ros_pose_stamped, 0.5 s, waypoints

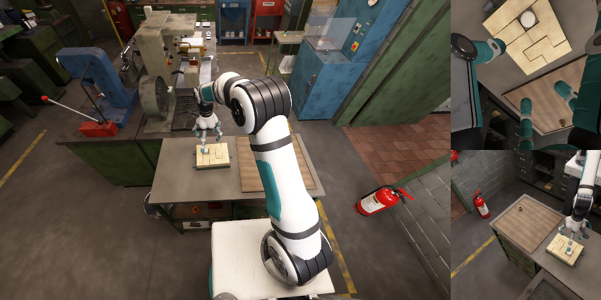R 625 226 232, 1 0 -100, 5 -100 0, 86, tips 0 -51 146, 110 -36 132, 30 41 146, -30 41 146, -113 -36 129. Base. Camera 17 183 893, 60 -4 -80, -7 -100 0
pose: {position: {x: 0.6249, y: 0.2261, z: 0.2324}, orientation: {x: 1.000, y: 0.023, z: 0.003, w: 0.002}}
gripper: {position: 0.0856}
thumb: {thumb_x: 0.0000, thumb_y: -0.0511, thumb_z: 0.1463}
index: {index_x: 0.1099, index_y: -0.0355, index_z: 0.1319}
middle: {middle_x: 0.0296, middle_y: 0.0410, middle_z: 0.1464}
ring: {ring_x: -0.0296, ring_y: 0.0412, ring_z: 0.1464}
little: {little_x: -0.1128, little_y: -0.0363, little_z: 0.1290}
base: {forward: 0.0000, left: 0.0000, turn_left: 0.000}

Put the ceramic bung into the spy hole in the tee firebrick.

pose: {position: {x: 0.6239, y: 0.2253, z: 0.2362}, orientation: {x: 1.000, y: 0.023, z: 0.002, w: 0.002}}
gripper: {position: 0.1236}
thumb: {thumb_x: 0.0000, thumb_y: -0.0715, thumb_z: 0.1464}
index: {index_x: 0.1141, index_y: -0.0371, index_z: 0.1275}
middle: {middle_x: 0.0419, middle_y: 0.0572, middle_z: 0.1466}
ring: {ring_x: -0.0418, ring_y: 0.0572, ring_z: 0.1466}
little: {little_x: -0.1129, little_y: -0.0362, little_z: 0.1289}
base: {forward: -0.0001, left: 0.0000, turn_left: 0.000}
